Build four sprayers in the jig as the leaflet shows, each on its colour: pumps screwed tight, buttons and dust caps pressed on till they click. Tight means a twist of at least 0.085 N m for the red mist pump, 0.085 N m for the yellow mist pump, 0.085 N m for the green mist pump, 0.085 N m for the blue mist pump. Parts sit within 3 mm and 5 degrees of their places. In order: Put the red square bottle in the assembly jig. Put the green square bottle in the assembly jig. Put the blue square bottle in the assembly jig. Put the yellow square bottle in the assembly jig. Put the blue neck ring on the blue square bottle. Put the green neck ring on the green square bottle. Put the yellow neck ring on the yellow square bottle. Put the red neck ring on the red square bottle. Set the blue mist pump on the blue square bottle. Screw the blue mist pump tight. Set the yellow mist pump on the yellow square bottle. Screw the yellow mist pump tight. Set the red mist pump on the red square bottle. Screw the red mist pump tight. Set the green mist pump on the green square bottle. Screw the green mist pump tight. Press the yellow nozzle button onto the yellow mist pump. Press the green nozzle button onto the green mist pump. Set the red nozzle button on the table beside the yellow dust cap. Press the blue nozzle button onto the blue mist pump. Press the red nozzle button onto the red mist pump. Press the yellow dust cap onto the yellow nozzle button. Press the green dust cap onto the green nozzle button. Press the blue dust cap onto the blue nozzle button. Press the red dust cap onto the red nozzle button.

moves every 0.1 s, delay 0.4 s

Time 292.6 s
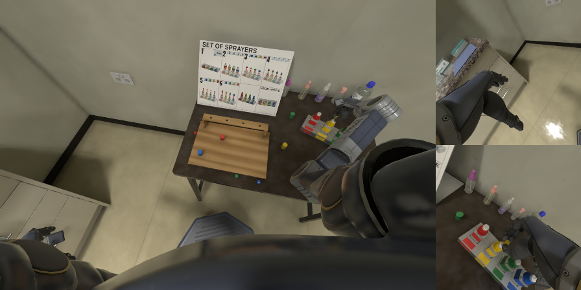C562 R627653364501600506532494595004t515538624i524556625m506558625r490543556l478542551e566623284 L387645245500600500580500440096t515512623i521394624m504394625r487393622l472396602e475624219

Rt500510497i499495498
Ri499496498m499494497
Rt500509497
Ri499497499m500495498
R500500499m500494497
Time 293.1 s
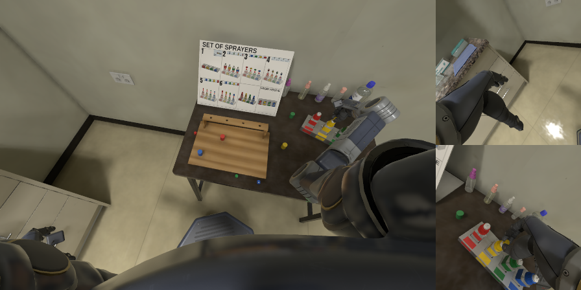C562 R627655364501600506532494595004t515538624i524556625m507558625r490543556l478542551e566623284 L387645245500600500580500440096t515512623i521394624m504394625r487393622l472396602e475624219

R500501499t501511496i499495498m500493497
R500502499
R499503499
R499504498t501513495m500492496
R499505498t501515495i498494498m500491496
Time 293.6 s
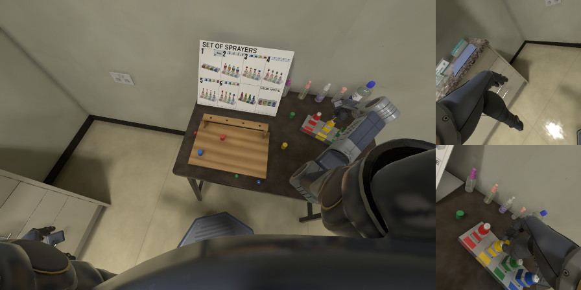C562 R627655364501600506532494595004t515538624i524556625m506558625r490543556l478542551e566623284 L387645245500600500580500440096t515512623i521394624m504394625r487393622l472396602e475624219

R499506499t501516494i498493498
R499507499t501518493i498492497m499490495
R499508498
R499508498t501517494i498493497
R500509499t502517494
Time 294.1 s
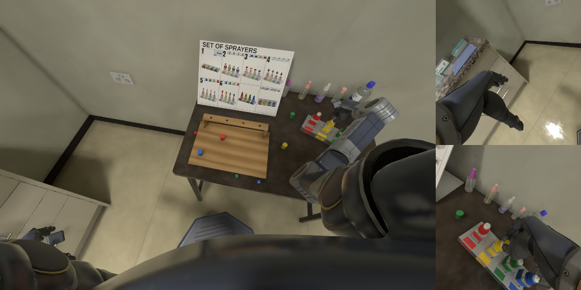C562 R627655365502600507532493595003t515538624i524556625m506558625r490543556l478542551e566623284 L387645245500600500580500440096t515512623i521394624m504394625r487393622l472396602e476624219

R500510499
R500500499500500500500t502519492i498493497
hold
hold
hold
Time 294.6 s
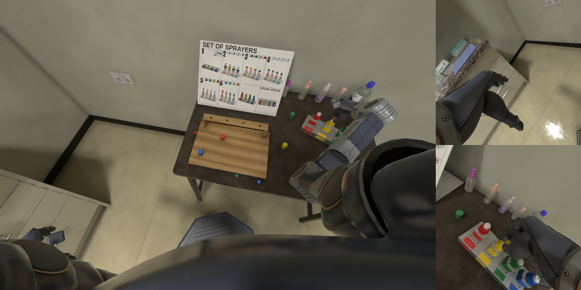C562 R628656365502600507532493595003t515538624i523555624m505557624r490543556l478542551e567623285 L387646245500600500580500440096t515512623i521394624m504394625r487393622l472396602e476624220

hold
hold
R499502498499500501500t501512496i499494498m500493497
Rt500503499i500499499m500498499
R500501499t500499500i500501500m500501500
